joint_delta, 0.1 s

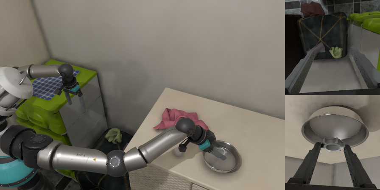R joints 68 78 -42 47 -129 66 -156, 382 -765 73, 36 -58 -73, 85 53 0, 51. L joints 93 19 -83 94 94 -98 75, 401 -1 17, 0 0 -100, 0 100 0, 80. Torso joints 166. Camera -253 -767 878, 66 36 -65, 45 -89 -4

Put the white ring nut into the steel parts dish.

R508454497401491439458490 L500500500499500500500500
